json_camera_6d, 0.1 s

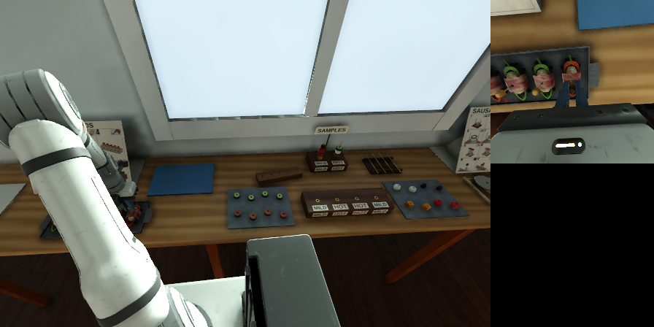R -436 164 806, 0 71 71, 100 -5 5, 11. Base. Head -96 45. Camera 1573, 0 -71 -71
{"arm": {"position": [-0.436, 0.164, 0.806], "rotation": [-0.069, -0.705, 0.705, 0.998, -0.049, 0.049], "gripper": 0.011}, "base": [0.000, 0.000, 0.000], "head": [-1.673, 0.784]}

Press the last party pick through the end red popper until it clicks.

{"arm": {"position": [-0.435, 0.164, 0.805], "rotation": [-0.069, -0.706, 0.705, 0.998, -0.050, 0.049], "gripper": 0.000}, "base": [0.000, 0.000, 0.000], "head": [-1.673, 0.784]}
